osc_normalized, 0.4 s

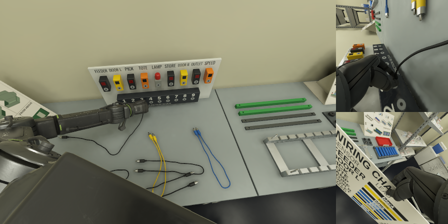R 287 -727 1273, -16 11 -98, 83 -52 -19, 0, tips 13 33 104, 18 43 105, 3 43 104, -11 41 102, -23 41 92. L 505 334 908, 65 36 -67, -49 87 0, 2, tips 13 -28 104, 14 -47 105, 6 -38 53, -8 -36 47, -18 -35 43. Base. Head 23 54. Camera 118 26 1534, 53 23 -81, 39 -92 0

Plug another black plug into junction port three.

[-0.005, -0.003, 0.000, 0.000, 0.000, 0.000, 1.00, 0.000, 0.000, 0.000, 0.000, 0.000, 0.000, 0.000, 0.000, 0.000, 0.000, 0.000, 0.000, 0.000, 0.000, 0.000, 0.051, 0.055, -0.004, 0.000, 0.000, 0.000, 1.00, 0.000, -0.007, -0.006, 0.001, 0.008, -0.001, 0.000, 0.000, 0.000, 0.000, 0.000, 0.000, 0.000, 0.000, 0.000, 0.000, 0.000, 0.000, 0.000, 0.000]
